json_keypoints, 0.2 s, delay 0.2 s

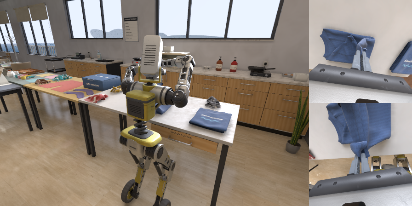R 279 163 1059, -1 24 -97, 7 -97 -24, 7. L 495 190 1060, 1 -11 -99, 7 -99 11, 5. Base. Camera -816 -606 1448, 77 51 -37, 55 -83 1
{"right": {"points": [280.4, 134.0, 1175.1, 277.9, 175.8, 1061.9, 279.9, 149.7, 1055.4]}, "left": {"points": [493.6, 203.0, 1179.3, 495.8, 178.1, 1061.3, 494.0, 202.6, 1058.7]}, "base": [0.0, 0.0, 0.000]}

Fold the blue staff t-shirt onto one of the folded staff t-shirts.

{"right": {"points": [283.3, 129.2, 1175.1, 281.5, 171.5, 1062.0, 283.1, 144.5, 1055.3]}, "left": {"points": [497.7, 194.3, 1179.3, 499.4, 170.7, 1061.1, 498.2, 192.5, 1058.8]}, "base": [0.0, 0.0, 0.026]}
